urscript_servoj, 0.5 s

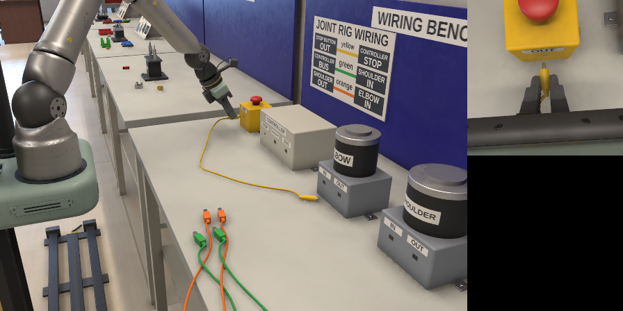R joints -49 36 -28 109 12 13 17, 585 228 58, 48 1 -88, 2 -100 0, 11. Torso joints 530. Base. Camera 129 -1089 524, 30 86 -40, 94 -33 -1
servoj([-0.8516, 0.6283, -0.4806, 1.8961, 0.2064, 0.2237, 0.3031])
rq_move(229)
set_torso([0.530])
set_base([0.000, 0.000, 0.0000])

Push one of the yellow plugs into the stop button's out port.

servoj([-0.8207, 0.6483, -0.4641, 1.8547, 0.2080, 0.2393, 0.2925])
rq_move(255)
